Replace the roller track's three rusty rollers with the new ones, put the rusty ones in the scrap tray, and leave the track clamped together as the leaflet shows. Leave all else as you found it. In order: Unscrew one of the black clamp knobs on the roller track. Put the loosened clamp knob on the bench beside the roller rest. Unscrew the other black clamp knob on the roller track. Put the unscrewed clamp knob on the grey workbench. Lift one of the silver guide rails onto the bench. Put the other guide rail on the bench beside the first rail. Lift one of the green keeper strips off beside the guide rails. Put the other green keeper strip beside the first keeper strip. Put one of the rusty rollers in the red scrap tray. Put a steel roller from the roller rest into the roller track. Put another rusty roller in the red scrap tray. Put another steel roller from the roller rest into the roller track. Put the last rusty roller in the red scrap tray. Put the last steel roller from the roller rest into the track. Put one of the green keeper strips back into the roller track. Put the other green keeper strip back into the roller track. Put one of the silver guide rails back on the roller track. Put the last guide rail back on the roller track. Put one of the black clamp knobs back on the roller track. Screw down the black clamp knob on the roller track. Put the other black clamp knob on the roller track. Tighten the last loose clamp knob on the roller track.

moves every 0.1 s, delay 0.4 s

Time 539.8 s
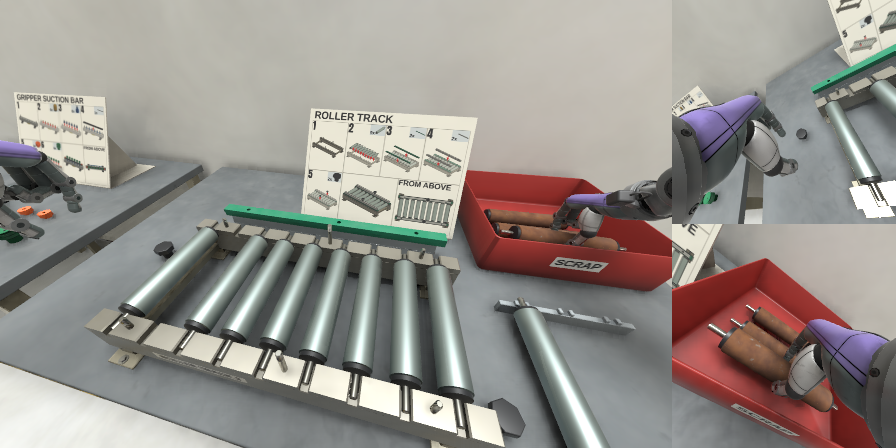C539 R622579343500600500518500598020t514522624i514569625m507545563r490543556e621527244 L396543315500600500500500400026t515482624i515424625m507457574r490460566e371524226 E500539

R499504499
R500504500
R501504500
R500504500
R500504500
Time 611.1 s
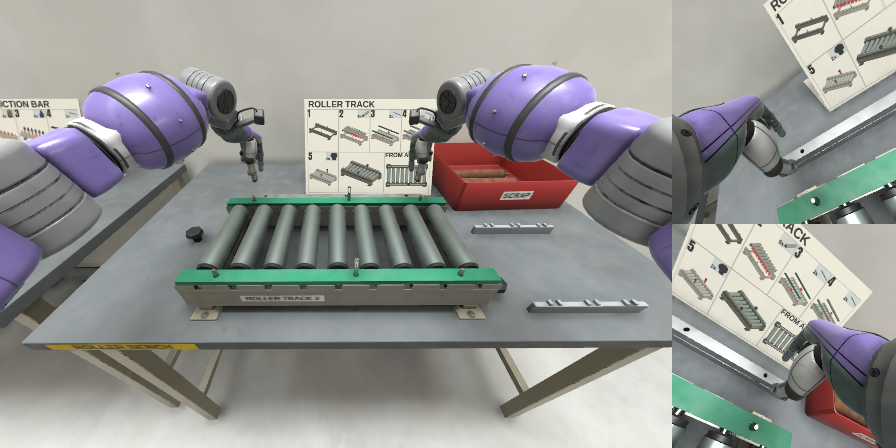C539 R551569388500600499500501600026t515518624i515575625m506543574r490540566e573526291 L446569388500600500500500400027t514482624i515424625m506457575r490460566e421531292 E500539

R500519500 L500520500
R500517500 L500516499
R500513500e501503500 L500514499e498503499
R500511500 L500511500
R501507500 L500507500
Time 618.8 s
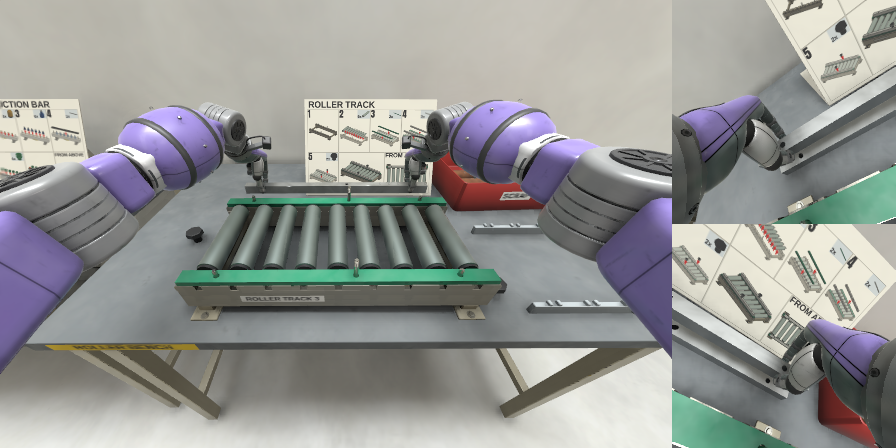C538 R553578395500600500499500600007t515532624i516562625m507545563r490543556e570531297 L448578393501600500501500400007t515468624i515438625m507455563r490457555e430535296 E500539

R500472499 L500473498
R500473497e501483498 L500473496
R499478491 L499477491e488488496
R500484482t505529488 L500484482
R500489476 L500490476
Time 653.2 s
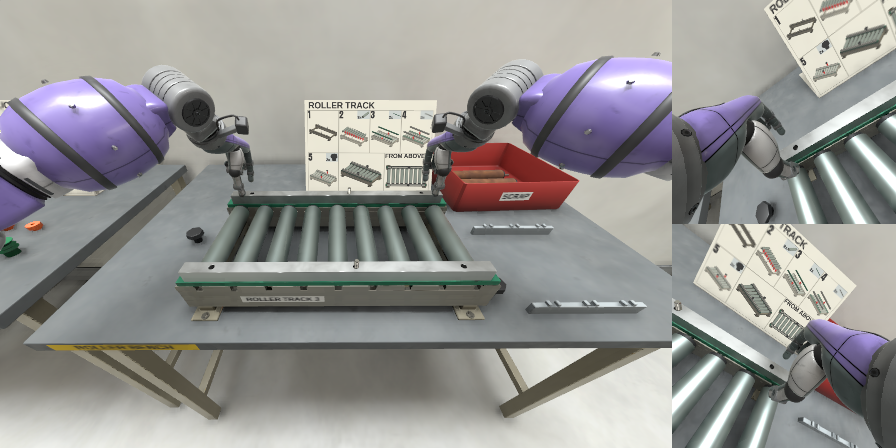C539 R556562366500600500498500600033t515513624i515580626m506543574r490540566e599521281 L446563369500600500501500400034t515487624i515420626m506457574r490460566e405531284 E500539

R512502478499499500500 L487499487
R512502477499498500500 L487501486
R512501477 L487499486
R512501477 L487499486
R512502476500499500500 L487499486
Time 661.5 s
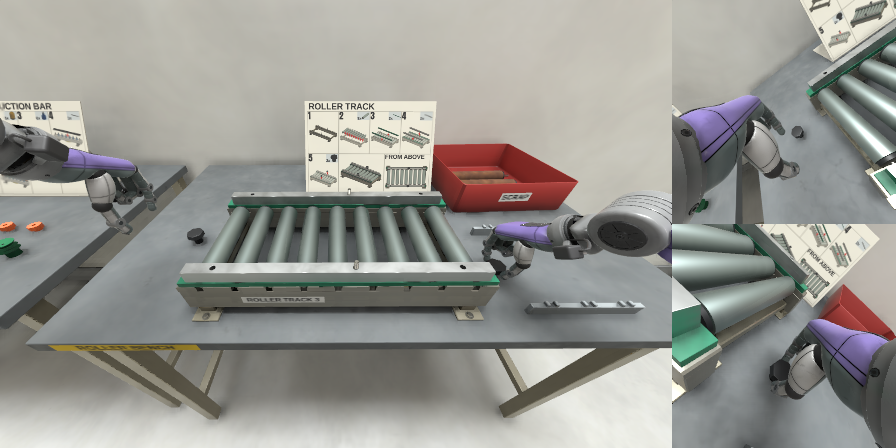C538 R584591332500600500476500597020t515522624i515570625m506543567r490540560e620531241 L407557332500600500500500400034t515487624i515420626m506457574r490460566e373528244 E500539

R500493500
R500488500
R500483500
R500479500
R499474500
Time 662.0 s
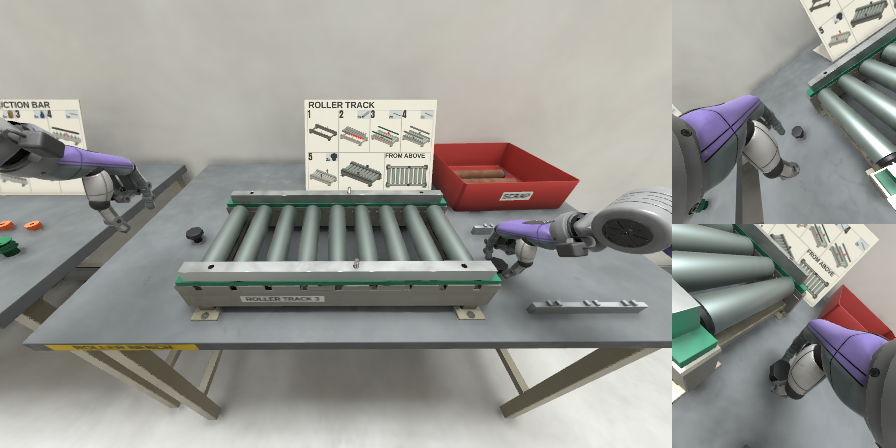C539 R585595329500600500476500597020t515522624i515570625m506544564r490542556e621536238 L408562330500600500500500400034t515487624i515420626m506457574r490460566e374533241 E500539

R500469500
R500465500
R499464500500499500500
R497465499500498500500
R491472495499496500500
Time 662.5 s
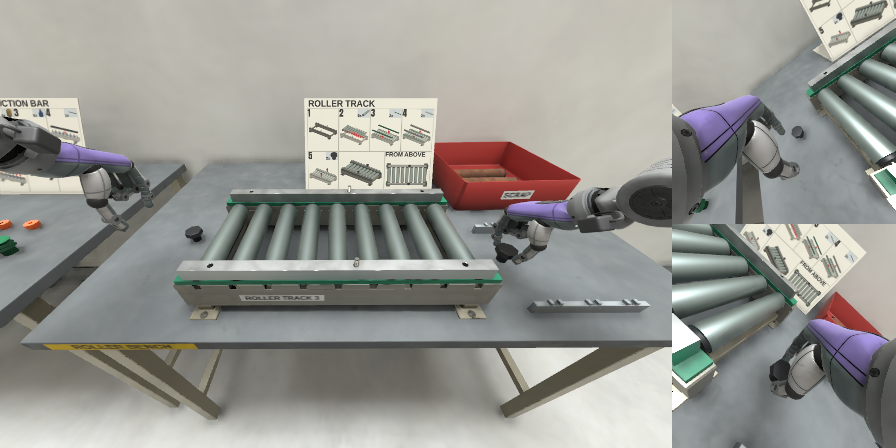C539 R585582329500600500476500597021t515522624i515570625m506544563r490542556e621534237 L408560330500600500500500400034t515487624i515420626m506457574r490460566e374533241 E500539

R485478492499493500500
R482483491500491500500
R482486491500490500500
R481489491500490500500
R481489491500491500500
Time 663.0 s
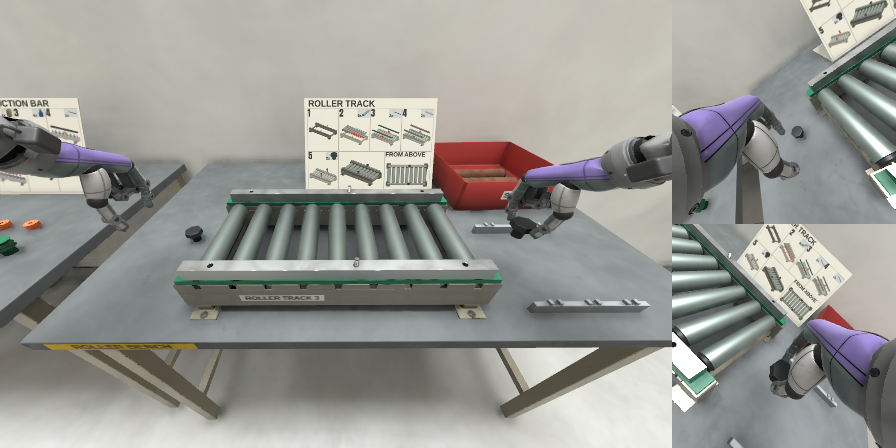C539 R582564327500600500471500596021t515522624i515570625m506544563r490542556e621531238 L408560330500600500500500400034t515487624i515420626m506457574r490460566e374533241 E500539

R480490491500491500500
R479490491500490500500
R478493492499490500500e498494507
R477496494499491501500
R475498495500491501500
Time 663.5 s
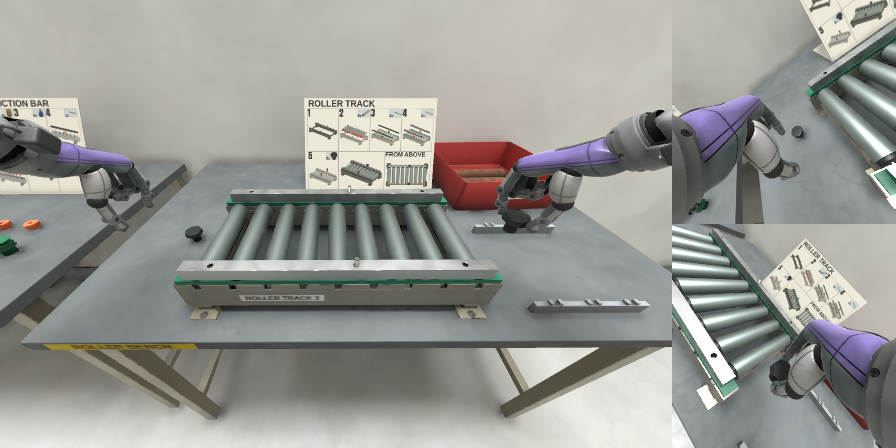C539 R572557322500600501455500589021t515522624i515570625m506544563r490542556e621530239 L408560330500600500500500400034t515487624i515420626m506457574r490460566e374533241 E500539

R475500495500491500500
R474500495500491500500
R474500495500491500500
R474500495500491500500
R474500496500491501500e494495514
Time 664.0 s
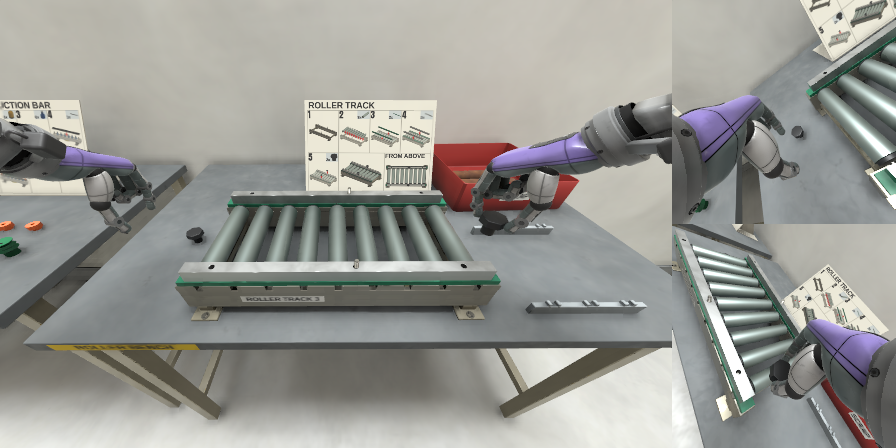C539 R562553322500600500439500579021t515522624i515570625m506544563r490542556e623526247 L411559332500600500501500400034t515487624i515420626m506457574r490460566e377530243 E500539

R475499496500491501500 Le500504501
R475499495500491500500e492497515
R474500496500491500500 Le500503501
R474499496500491500500e490494516
R475501496499491500500
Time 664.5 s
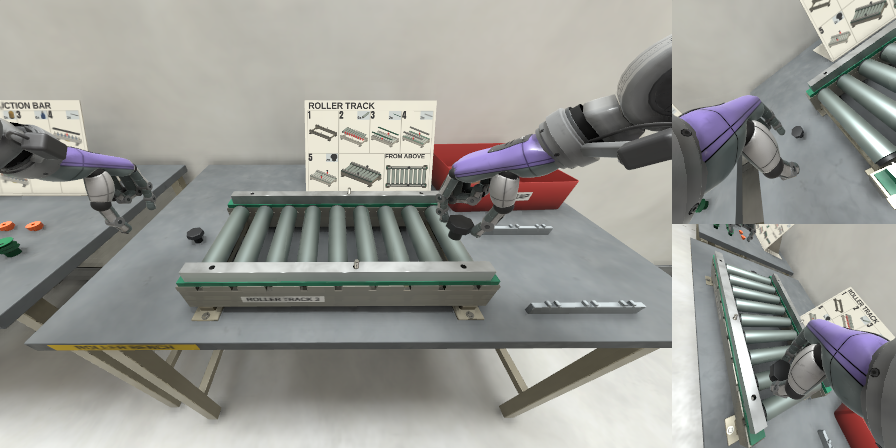C538 R543550319500600501426499568021t515522624i515570625m506544563r490542556e615523254 L407556332500600500500500400034t515487624i515420626m506457574r490460566e373528244 E500539

R474499496500491501500
R474501495500491501500
R474500496500491500500
R474500496500491500500
R474500496500491500500e486496516
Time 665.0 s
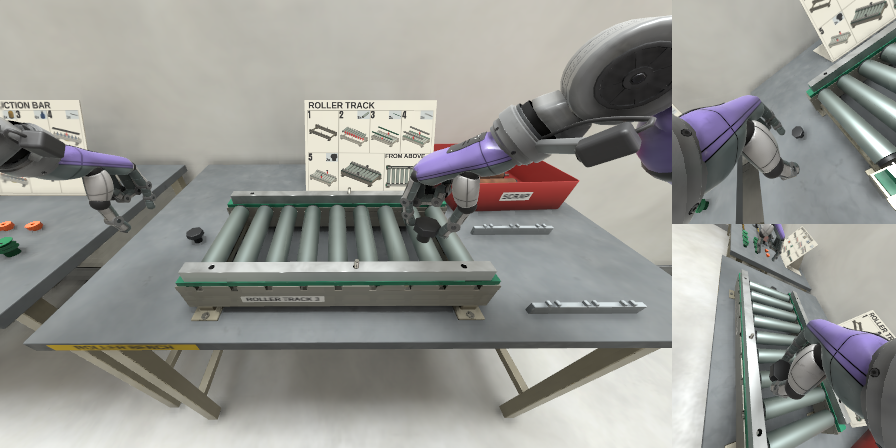C538 R529550316500600500416500554021t515522624i515570625m506544563r490542556e610521263 L407556332500600500500500400034t515487624i515420626m506457574r490460566e373528244 E500539

R475500495500491500500 Le500504501
R474500495500491501500e485497516
R476501496500492501500
R481500497501494500500
R487508497500496500500
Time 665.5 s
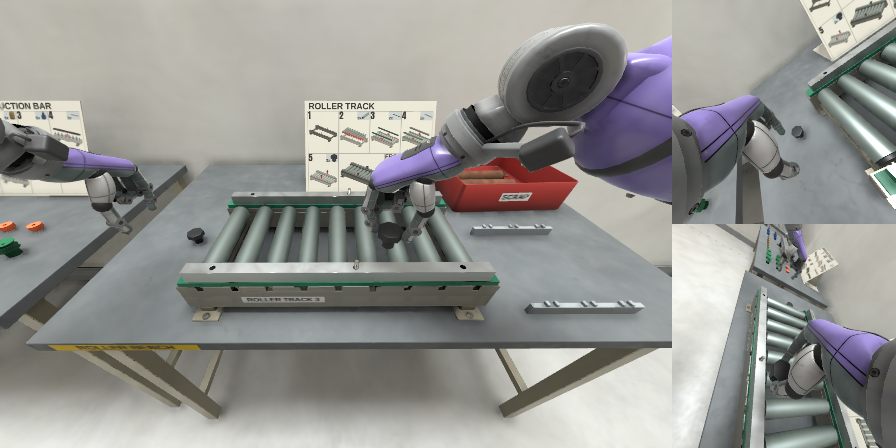C538 R515551314500600500408500539021t515522624i515570625m506544563r490542556e603521273 L407557332500600500500500400034t515487624i515420626m506457574r490460566e373528244 E500539

R492512499500497500500
R497512500
R499508499
R500504499
hold
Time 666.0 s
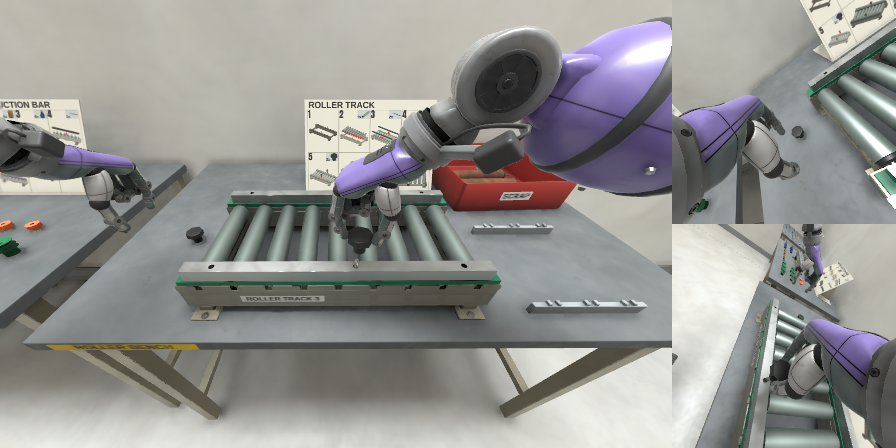C538 R509555312500600500404500526021t515522624i515570625m506544563r490542556e600522281 L411559331500600500501500400034t515487624i515420626m506457574r490460566e378531243 E500539

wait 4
R501501500
R501502500
R501503500
hold
R500502500
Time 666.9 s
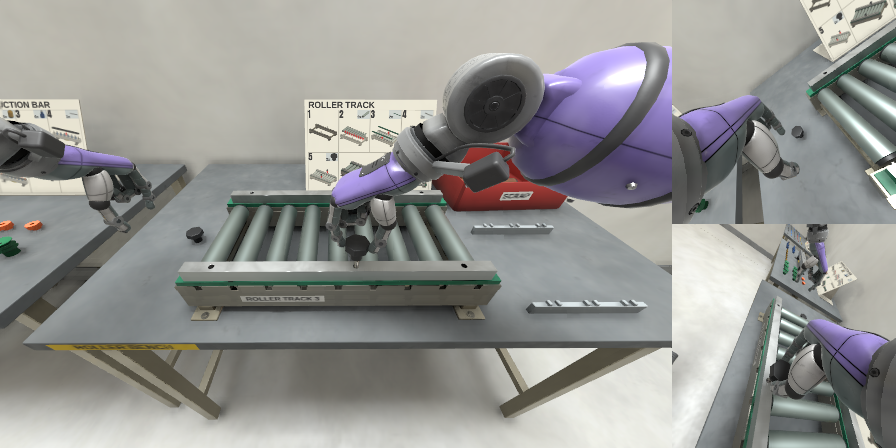C538 R508558312500600500403500526021t515522624i515570625m506544563r490542556e600524281 L411559331500600500501500400034t515487624i515420626m506457574r490460566e378531243 E500539

R500503500
R500503500
R500502500
R500502500
R500502500
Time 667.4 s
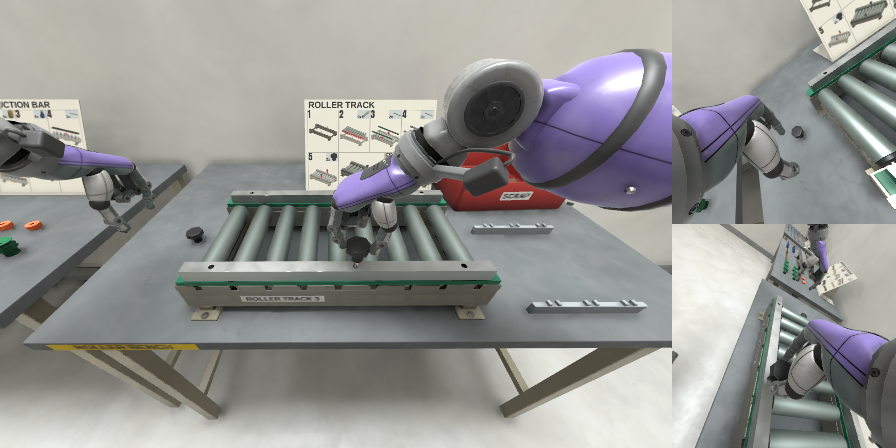C539 R506562310500600500404500527021t515522624i515570625m506544563r490542556e597528277 L408561330500600500500500400034t515487624i515420626m506457574r490460566e374534242 E500539

R500502500
R500502500
R500502500
R500502500
R500502500
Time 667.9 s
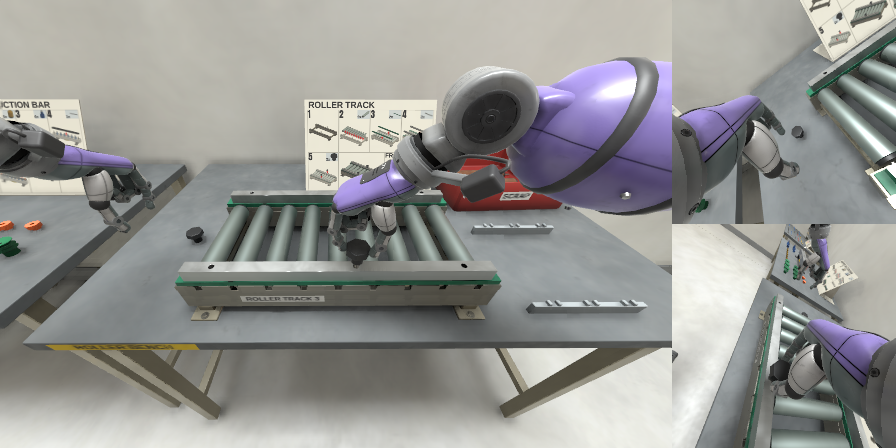C538 R509560312500600500403500526021t515522624i515570625m506544563r490542556e600526281 L411559331500600500501500400034t515487624i515420626m506457574r490460566e378531243 E500539

R499502500
R499502500
R500502500
R500501500
R500502500
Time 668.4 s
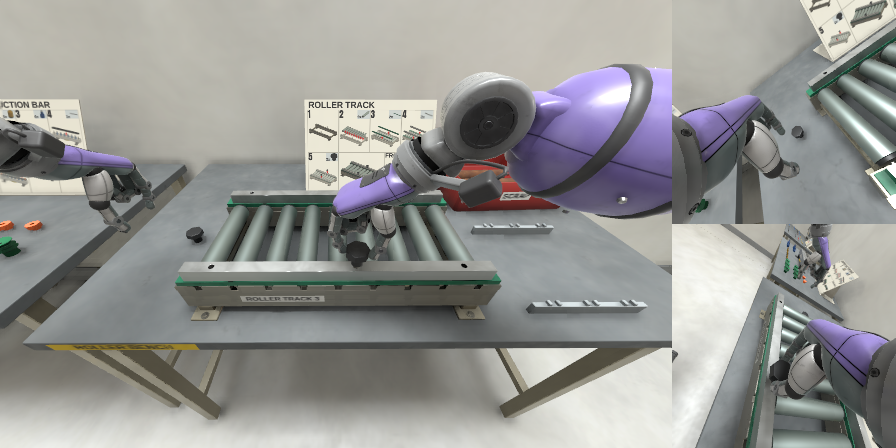C538 R509562312500600500403500526021t515522624i515570625m506544563r490542556e600526281 L411559331500600500501500400034t515487624i515420626m506457574r490460566e378531243 E500539

R500503500 L500500500
R500500500
hold
hold
hold
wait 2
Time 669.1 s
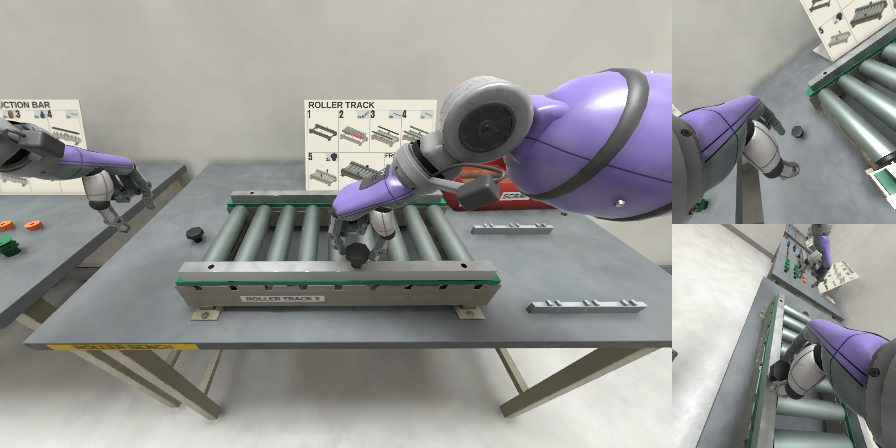C539 R506565310500600500404500527021t515521624i515570625m506544563r490542556e597529277 L408561330500600500500500400034t515487624i515420626m506457574r490460566e374534242 E500539

Rt500508498i501492498m500500501r500500501
Rt500497500i500503500m500500502r500499502
Rt499495500i501505500m500500503r500499503
Rt493497500i506503500m500500503
Rt486501500i513499500r500500502
Rt482506500i517494500m500500502
Rt486509500i514492500r500500502
Rt495510500i506491499m500500502
Rt504513500i497488498
Rt509514499i492487497
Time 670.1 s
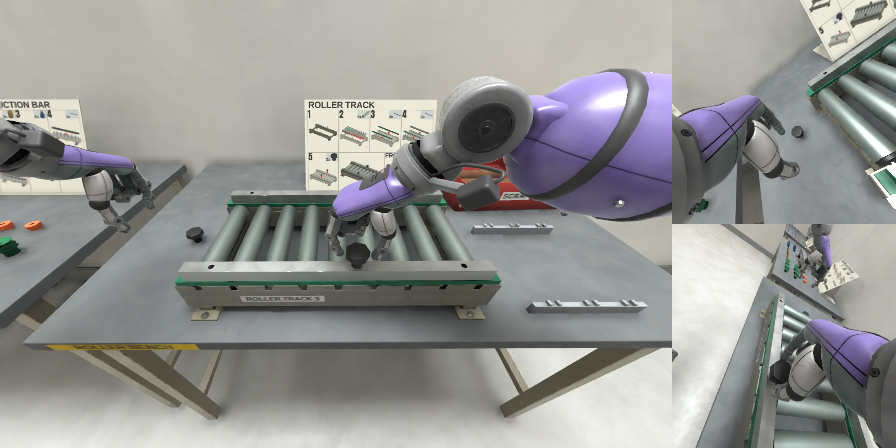C538 R509562312500600500403500526026t509518624i521573625m506544566r490541559e600527281 L411559331500600500501500400034t515487624i515420626m506457574r490460566e378531243 E500539

Rt511509500r500500501
Rt512508500i494491498
Ri493491497m500500501
Rt513509499i493491497
R500500500t513509498i491491496
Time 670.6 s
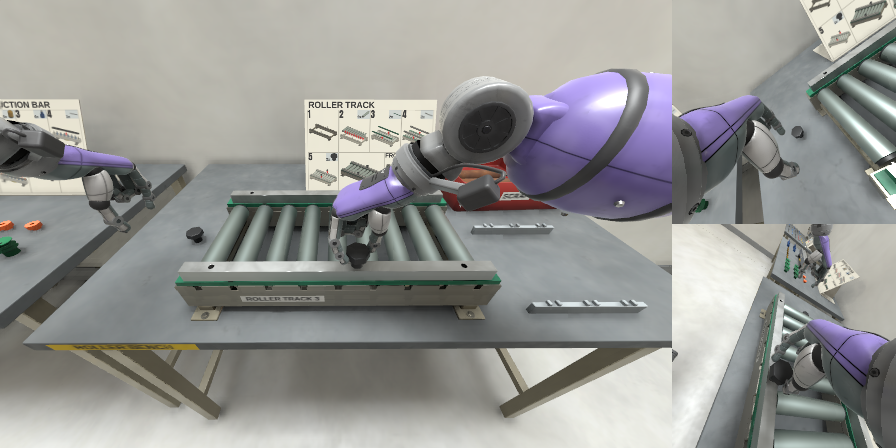C539 R506565309500600500404500527010t497528624i532563625m506544569r490541561e597529277 L408561330500600500500500400034t515487624i515420626m506457574r490460566e374534242 E500539

Rt514510497i491491496
Rt514511497i491490496
Rt513513497
Rt511514497i496488497
Rt504500499i497501500
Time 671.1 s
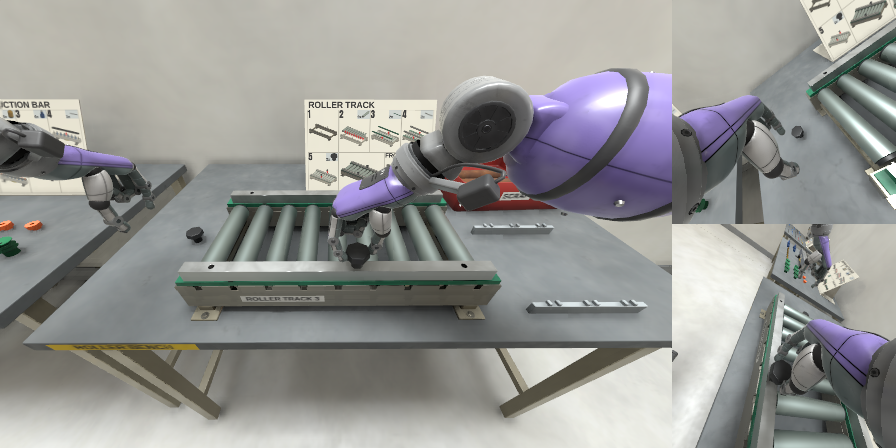C538 R509562312500600500403500526016t502524625i527566626m506544569r490541562e600527281 L411559331500600500501500400034t515487624i515420626m506457574r490460566e378531243 E500539

Rt502497499i498503500
Rt500496500i499504500
Rt497498500i504503500
Rt489500500i510500500
Rt483505500i516495500
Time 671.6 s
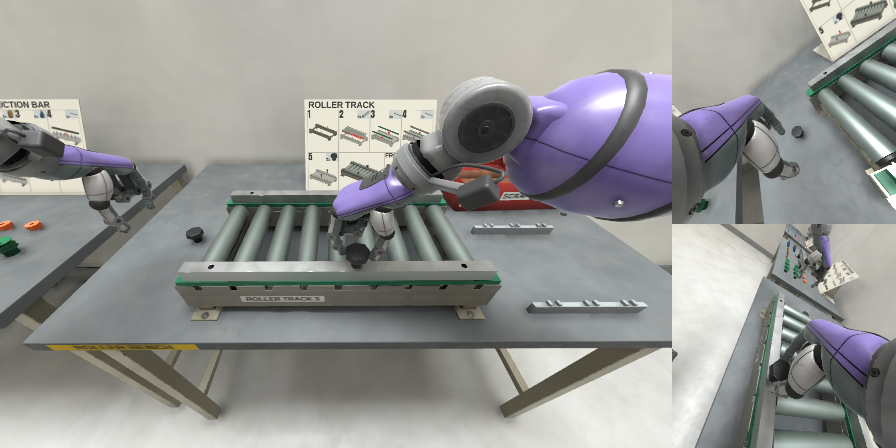C538 R509562312500600500403500526022t515520625i516570625m506544569r490541562e600527281 L411559331500600500501500400034t515487624i515420626m506457574r490460566e378531243 E500539

Rt483508500i516492500
Rt491509500i509492500
Rt501512500i500490499
Rt508514499i493487497
Rt510513499i493487497
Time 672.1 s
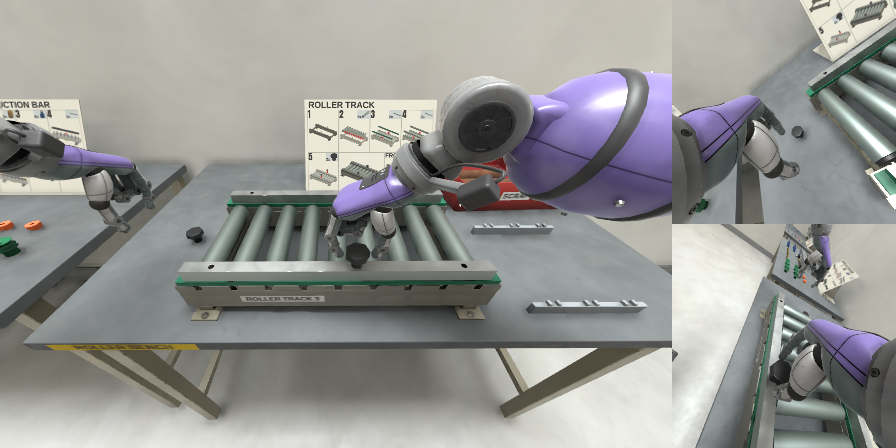C538 R509562312500600500403500526025t505518624i525572625m506544569r490541562e600527281 L411559331500600500501500400034t515487624i515420626m506457574r490460566e378531243 E500539

Rt511509500i494490497
Rt512508500i494491497
Rt512508499i492492497
Rt513508499i491492497
Rt514509498i491491497
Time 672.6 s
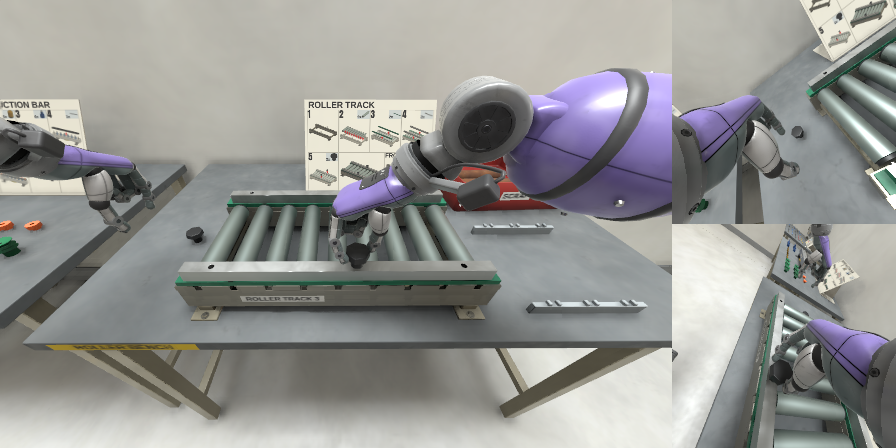C539 R506565310500600500404500527010t497528624i532563625m506544569r490541562e597529277 L408561330500600500500500400034t515487624i515420626m506457574r490460566e374534242 E500539

Rt514510497i492490496
Rt514512497i493489496
Rt512513497i494488497
L500500500
Rt503499500i497502500
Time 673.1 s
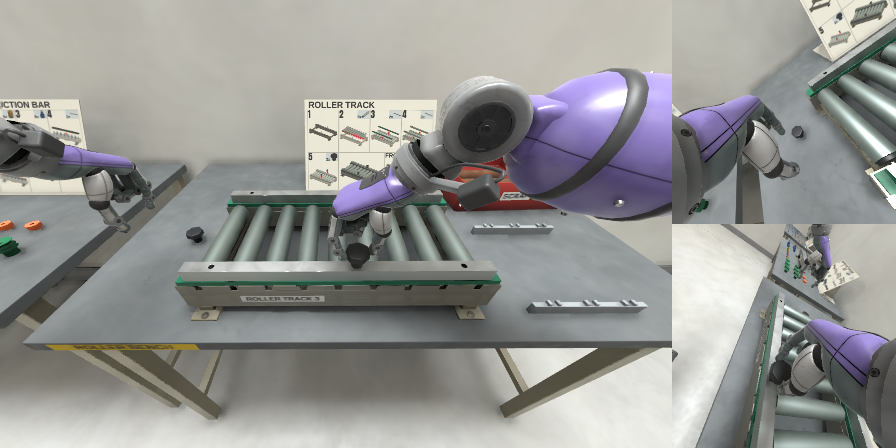C538 R509562312500600500403500526017t504523625i525567626m506544570r490541562e600527281 L411559331500600500501500400034t515487624i515420626m506457574r490460566e378531243 E500539

Rt501496500i499505500
Rt499496500i502504500
Rt492499500i508502500
Rt486503500i515497500
Rt482507500i517493500
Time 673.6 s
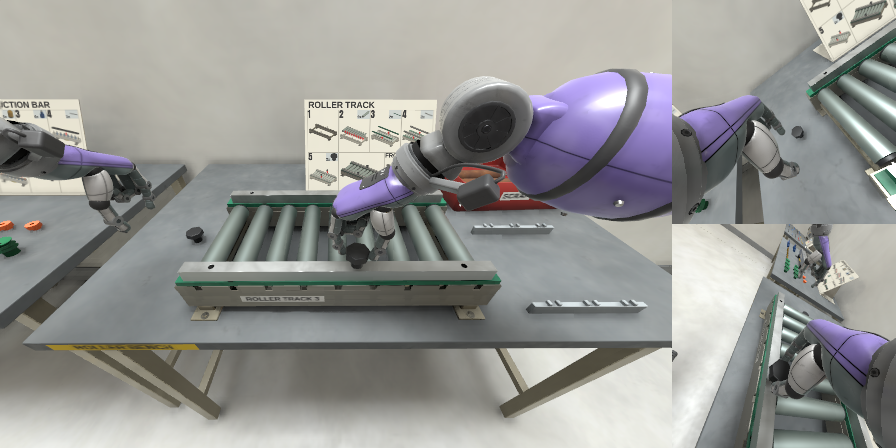C539 R506565310500600500404500527022t514521625i515570626m506544569r490541562e597529277 L408561330500600500500500400034t515487624i515420626m506457574r490460566e374534241 E500539

Rt487509499i512492499
Rt496510500i503490499
Rt506513500i496488498
Rt510514499i493486497
Rt512509500i494490498
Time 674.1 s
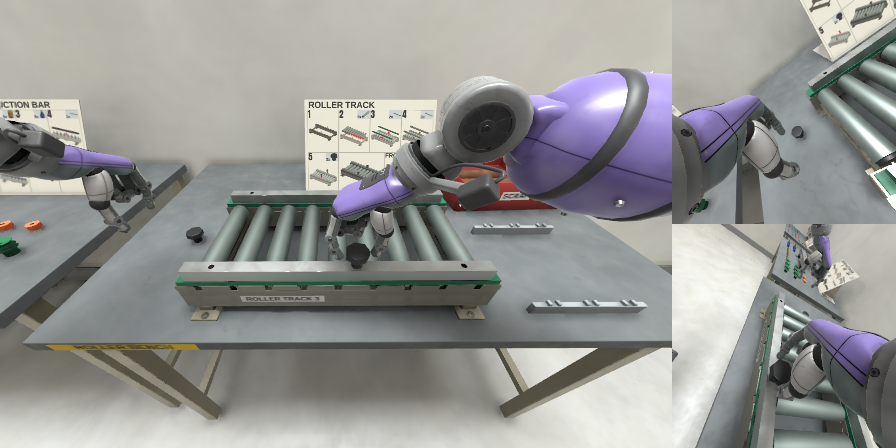C538 R509562312500600500403500526023t501520625i529571626m506544570r490541562e600527281 L411559331500600500501500400034t515487624i515420626m506457574r490460566e378531243 E500539

Ri493491497
Rt512508499i492492497
Rt513508498i492492496
Rt514509498i492491497
Rt514510498i492491497
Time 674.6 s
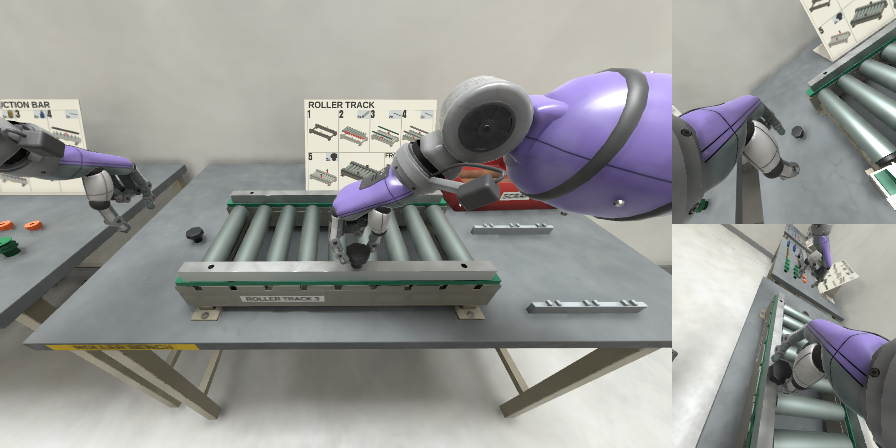C539 R506565310500600500404500527010t498528625i532562625m506544570r490541562e597529277 L408561330500600500500500400034t515487624i515420626m506457574r490460566e374534242 E500539

Rt514511498i492490497
Rt512513497i493489497
Rt511514497i495488497
Rt504500499i496501499
Rt502496500i499504500
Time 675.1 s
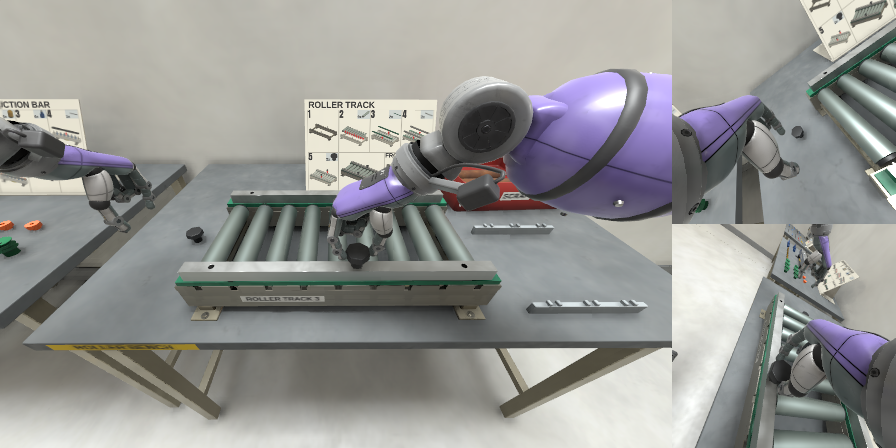C538 R509562312500600500403500526018t506523625i524567626m506544569r490541562e600527281 L411559331500600500501500400034t515487624i515420626m506457574r490460566e378531243 E500539

Ri500505500
R500500500t495498500i505503500
Rt488501500i512499500
Rt483505500i517494500
Rt484508500i515492500
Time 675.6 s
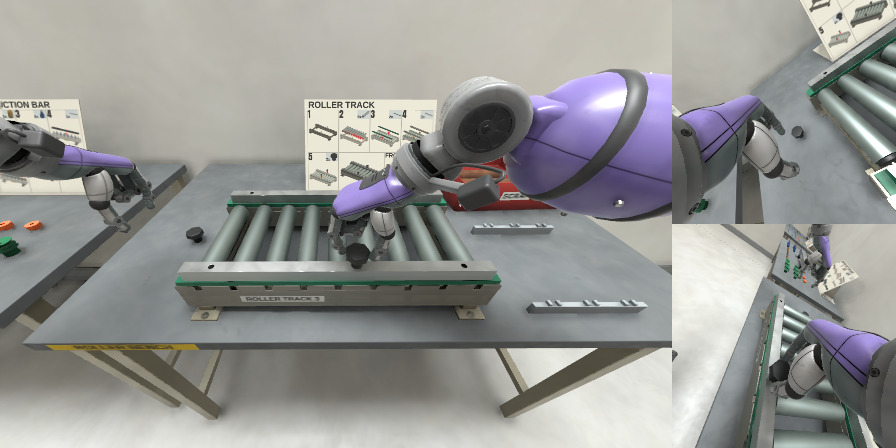C539 R506565310500600500404500527023t514519625i515571625m506544570r490541562e597529277 L408561330500600500500500400034t515487624i515420626m506457574r490460566e374534241 E500539

Rt493510499i507491499
Rt502512499i498489498
Rt509514499i493487497
Rt511509500
Rt511508500i494491498
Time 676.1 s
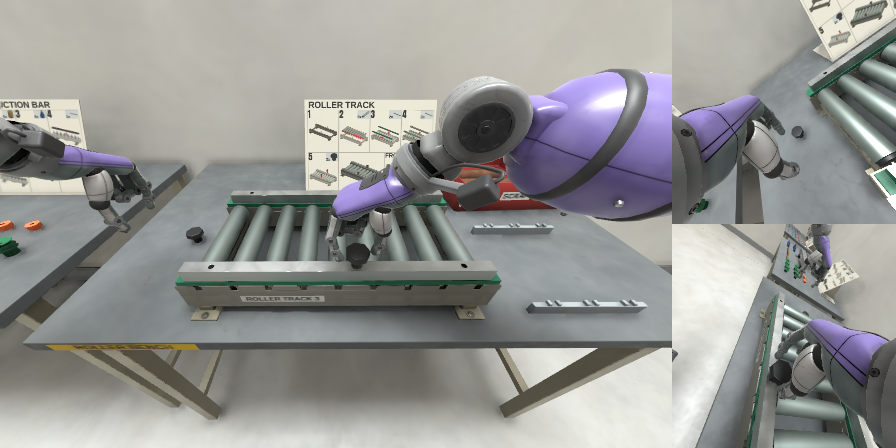C538 R509562312500600500403500526021t498521625i532569626m506544570r490541562e600527281 L411559331500600500501500400034t515487624i515420626m506457574r490460566e378531243 E500539

Rt512508500i493491498
Rt512508499i492491497
Rt513509498i492491496
Rt514510498i492491496
Rt514511497i492490496
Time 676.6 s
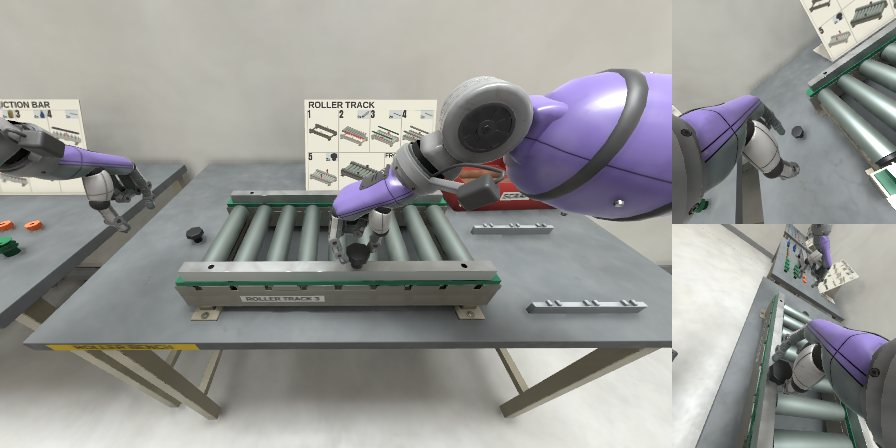C539 R506565310500600500404500527012t498527624i531563625m506544570r490541562e597529277 L408561330500600500500500400034t515487624i515420626m506457574r490460566e374534242 E500539

Rt513512497i492489497
Rt511513497i494488497
Rt505500500i495501500
Rt502498500i498503500
Rt502496500i500505500
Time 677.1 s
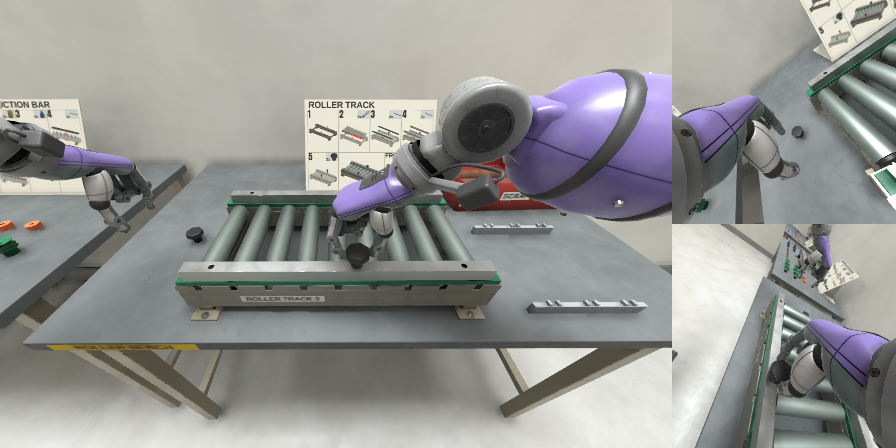C538 R509562312500600500403500526019t507522625i522568625m506544570r490541562e600527281 L411559331500600500501500400034t515487624i515420626m506457574r490460566e378531243 E500539

Rt498497500i503503500
Rt491499500i509501500
Rt484504500i515496500
Rt483508500i517493500
Rt489509500i511491500
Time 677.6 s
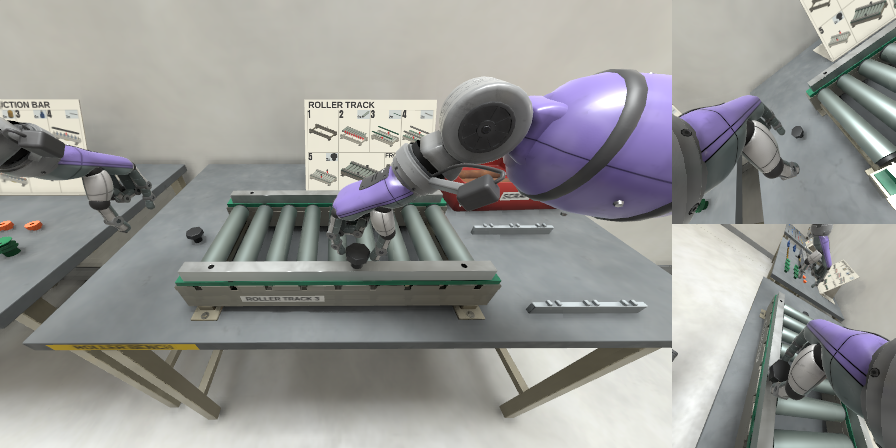C539 R506565310500600500404500527025t514519625i515572625m506544569r490541562e597529277 L408561330500600500500500400034t515487624i515420626m506457574r490460566e374534242 E500539

Rt499511500i502490499
Rt507513499i494487497
Rt510514499i492487497
Rt511509500i493490498
Rt511508499i493491497
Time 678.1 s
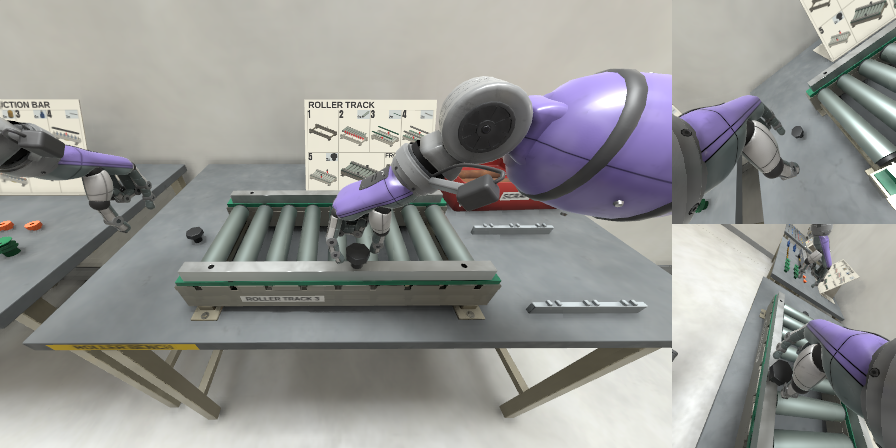C538 R509562312500600500403500526018t496523625i534568626m506544570r490541562e600527281 L411559331500600500501500400034t515487624i515420626m506457574r490460566e378531243 E500539

Rt513508499i493491497
Rt513509498i492491496
Rt514510498i492491496
Rt514511497i492490496
Rt513512497i492489496
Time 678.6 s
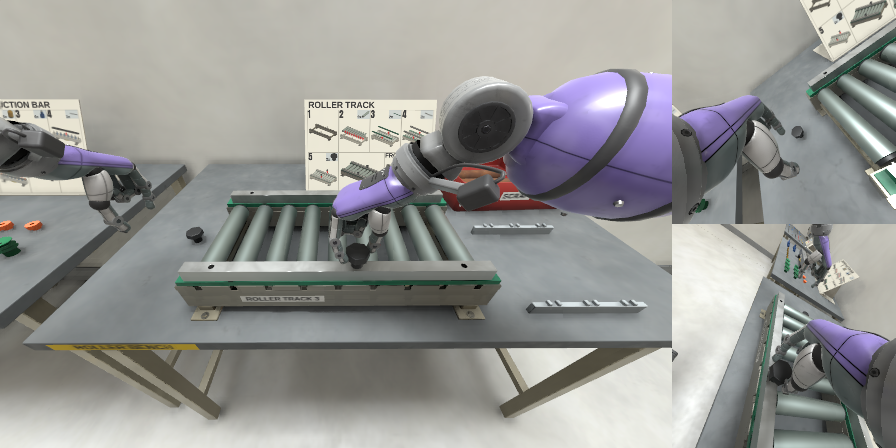C539 R506565310500600500404500527012t499527625i530564626m506544570r490541562e597529277 L408561330500600500500500400034t515487624i515420626m506457574r490460566e374534242 E500539

Rt512513497i494488497
Ri496488497
Rt503499500i497502500
Rt501496500i499504500
Rt500496500i501504500
